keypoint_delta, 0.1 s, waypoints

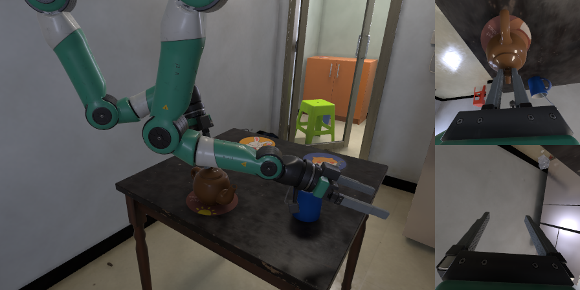R 339 358 532, 94 31 -16, 17 0 99, 80. L -22 375 753, 30 90 -32, 73 0 69, 19. Base. Camera 1245, 0 39 92, 100 0 0

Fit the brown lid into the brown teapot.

R500500499501499502499499502 L500501500509501509491500491 B500499500
